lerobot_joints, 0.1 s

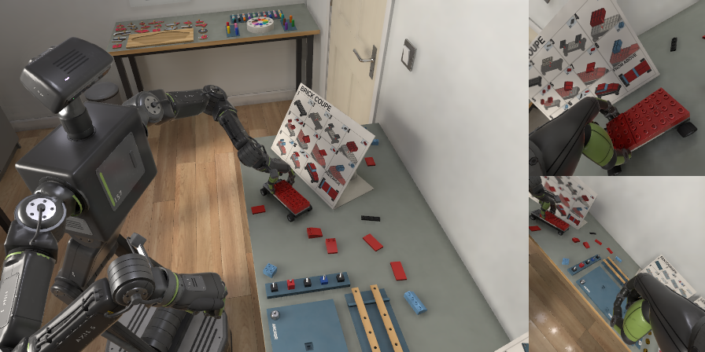R joints 62 66 -36 114 89 -83 3, 443 -267 323, 0 1 -100, 77 64 1, 0, tips 17 41 106, 20 50 107, 6 44 64, -10 43 57, -22 42 52. L joints 33 65 -57 118 25 -90 104, 416 368 60, 2 -1 -100, -60 -80 0, 57, tips 15 -11 124, 23 -83 125, 6 -83 125, -10 -43 56, -22 -42 51. Torso joints 465. Base. Camera 707 -621 1061, -25 69 -68, 96 29 -5
{"right_j1.pos": 62.1, "right_j2.pos": 65.8, "right_j3.pos": -36.3, "right_j4.pos": 113.9, "right_j5.pos": 88.9, "right_j6.pos": -82.7, "right_j7.pos": 2.6, "right_grip.pos": 0, "right_thumb_x.pos": 16.6, "right_thumb_y.pos": 41.3, "right_thumb_z.pos": 106.1, "right_index_x.pos": 19.6, "right_index_y.pos": 50.3, "right_index_z.pos": 107.5, "right_middle_x.pos": 6.4, "right_middle_y.pos": 44.3, "right_middle_z.pos": 63.8, "right_ring_x.pos": -10.2, "right_ring_y.pos": 42.8, "right_ring_z.pos": 57.0, "right_little_x.pos": -21.7, "right_little_y.pos": 41.8, "right_little_z.pos": 51.7, "left_j1.pos": 32.7, "left_j2.pos": 64.8, "left_j3.pos": -56.5, "left_j4.pos": 117.7, "left_j5.pos": 24.8, "left_j6.pos": -89.6, "left_j7.pos": 103.7, "left_grip.pos": 59, "left_thumb_x.pos": 15.1, "left_thumb_y.pos": -10.9, "left_thumb_z.pos": 124.4, "left_index_x.pos": 23.4, "left_index_y.pos": -82.7, "left_index_z.pos": 125.2, "left_middle_x.pos": 6.4, "left_middle_y.pos": -82.9, "left_middle_z.pos": 125.2, "left_ring_x.pos": -10.4, "left_ring_y.pos": -42.8, "left_ring_z.pos": 56.1, "left_little_x.pos": -21.9, "left_little_y.pos": -41.6, "left_little_z.pos": 51.0, "t1.pos": 464.9, "forward.pos": 0.0, "left.pos": 0.0, "turn_left.pos": 0.0}

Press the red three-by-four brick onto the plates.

{"right_j1.pos": 62.4, "right_j2.pos": 65.4, "right_j3.pos": -36.4, "right_j4.pos": 113.7, "right_j5.pos": 88.7, "right_j6.pos": -82.9, "right_j7.pos": 2.7, "right_grip.pos": 0, "right_thumb_x.pos": 20.6, "right_thumb_y.pos": 61.2, "right_thumb_z.pos": 91.2, "right_index_x.pos": 23.5, "right_index_y.pos": 32.2, "right_index_z.pos": 92.4, "right_middle_x.pos": 6.3, "right_middle_y.pos": 44.3, "right_middle_z.pos": 63.9, "right_ring_x.pos": -10.3, "right_ring_y.pos": 42.8, "right_ring_z.pos": 57.0, "right_little_x.pos": -21.9, "right_little_y.pos": 41.7, "right_little_z.pos": 51.8, "left_j1.pos": 31.7, "left_j2.pos": 64.2, "left_j3.pos": -57.2, "left_j4.pos": 116.2, "left_j5.pos": 23.9, "left_j6.pos": -88.2, "left_j7.pos": 103.9, "left_grip.pos": 44, "left_thumb_x.pos": 18.8, "left_thumb_y.pos": -57.9, "left_thumb_z.pos": 109.6, "left_index_x.pos": 22.0, "left_index_y.pos": -56.8, "left_index_z.pos": 120.2, "left_middle_x.pos": 5.9, "left_middle_y.pos": -58.9, "left_middle_z.pos": 119.0, "left_ring_x.pos": -10.6, "left_ring_y.pos": -43.0, "left_ring_z.pos": 56.1, "left_little_x.pos": -21.5, "left_little_y.pos": -41.7, "left_little_z.pos": 50.9, "t1.pos": 464.6, "forward.pos": 0.0, "left.pos": 0.0, "turn_left.pos": 0.0}
